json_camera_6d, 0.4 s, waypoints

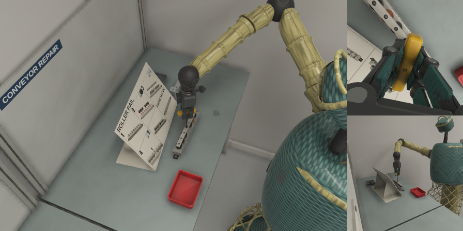R 60 -9 1417, 0 63 77, 20 76 -62, 16. Base. Camera 2128, -2 -62 -78
{"arm": {"position": [0.060, -0.009, 1.417], "rotation": [0.980, -0.151, 0.126, 0.197, 0.760, -0.620], "gripper": 0.016}, "base": [0.000, 0.000, 0.000]}

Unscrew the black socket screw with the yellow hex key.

{"arm": {"position": [0.060, -0.013, 1.411], "rotation": [0.965, 0.208, -0.159, -0.262, 0.753, -0.603], "gripper": 0.001}, "base": [0.000, 0.000, 0.000]}
